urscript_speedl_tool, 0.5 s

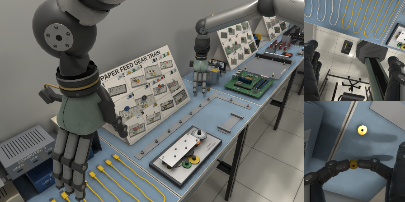R 230 595 1060, 0 100 -2, -20 -2 -98, 11, tips 0 -17 129, 23 88 141, 0 12 130, -23 88 141. L -114 306 287, 0 100 0, 49 0 87, 126, tips 0 76 145, 23 -74 147, 0 -74 147, -23 -74 147. Base. Camera 1426, -3 55 84, 100 5 0

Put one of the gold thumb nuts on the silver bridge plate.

speedl(in_tool([0.024, 0.024, -0.072, 0.00, 0.00, 0.00]), a=5) # right
rq_move(255) # right
set_thumb([0.000, 0.000, 0.000]) # right
set_index([0.000, 0.000, 0.000]) # right
set_middle([0.000, 0.000, 0.000]) # right
set_ring([0.000, 0.000, 0.000]) # right
speedl(in_tool([0.000, 0.000, 0.000, 0.00, 0.00, 0.00]), a=5) # left
rq_move(0) # left
set_thumb([0.000, 0.000, 0.000]) # left
set_index([0.000, 0.000, 0.000]) # left
set_middle([0.000, 0.000, 0.000]) # left
set_ring([0.000, 0.000, 0.000]) # left
set_base([0.000, 0.000, 0.000])
